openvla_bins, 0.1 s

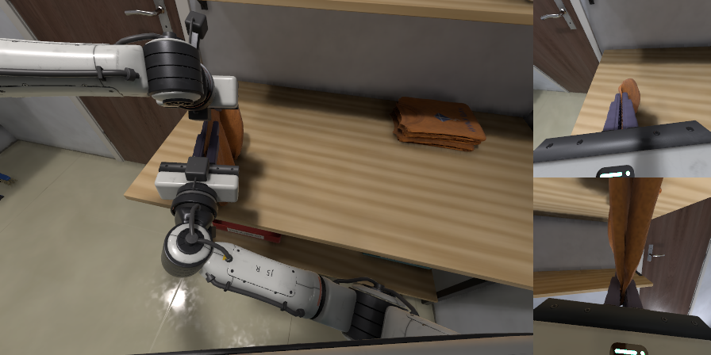R -116 -102 475, -2 -78 62, -99 -5 -10, 8. L -119 -167 526, -4 -17 99, 100 1 4, 4. Base. Head -3 52. Camera 1294, 0 -62 -78

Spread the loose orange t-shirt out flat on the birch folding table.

137 135 134 128 127 135 10 138 134 134 128 130 134 2 128 128 128 128 128
